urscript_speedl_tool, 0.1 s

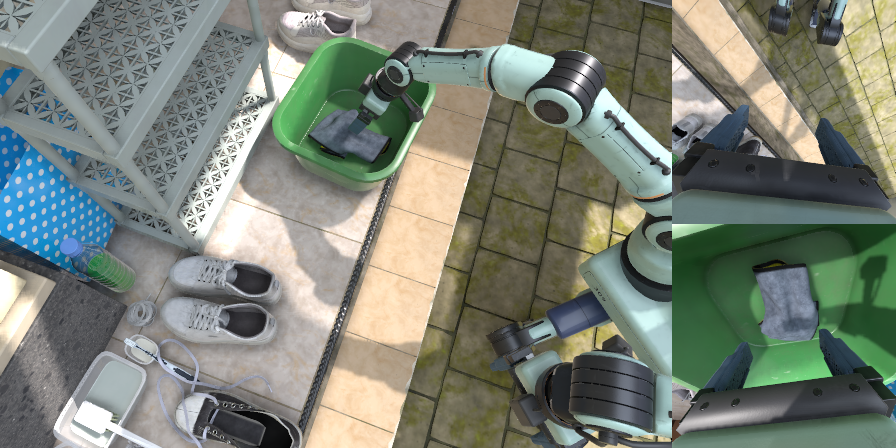R 72 917 660, -29 94 19, -46 4 -89, 94. L 261 689 17, 0 100 0, 42 0 -91, 94. Camera 1054, 0 93 38, 100 0 0

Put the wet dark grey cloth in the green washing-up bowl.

speedl(in_tool([0.004, -0.002, -0.218, 0.00, 0.00, 0.00]), a=5) # right
rq_move(1) # right
speedl(in_tool([0.000, 0.000, 0.000, 0.00, 0.00, 0.00]), a=5) # left
rq_move(0) # left
